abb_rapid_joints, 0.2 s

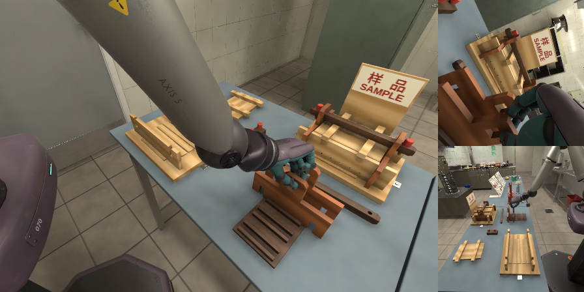R joints 20 41 11 114 -9 -30 -39, 606 -84 130, 39 -36 -85, 87 44 21, 8, tips 15 35 124, 23 58 125, 6 58 125, -10 41 56, -22 41 51. Torso joints 705. Base. Camera 334 -277 487, 31 68 -67, 91 -41 0
MoveAbsJ [20.1,41.0,10.8,114.1,-9.3,-30.4,-39.3], vmax, fine, tool0;
g_MoveTo 7.7;
Set_thumb [14.5,35.1,124.2];
Set_index [23.2,57.5,125.2];
Set_middle [5.9,57.9,125.1];
Set_ring [-10.2,41.5,56.1];
Set_little [-21.8,41.1,51.0];
Set_torso [705.1];
Set_base [0.0,0.0,0.0];

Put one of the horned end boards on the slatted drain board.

MoveAbsJ [23.3,36.0,14.5,116.7,-14.8,-27.3,-36.6], vmax, fine, tool0;
g_MoveTo 0.0;
Set_thumb [17.4,49.1,119.9];
Set_index [21.8,49.6,122.5];
Set_middle [6.0,50.9,121.6];
Set_ring [-10.1,43.3,55.4];
Set_little [-21.4,41.1,50.8];
Set_base [-0.1,0.1,0.0];
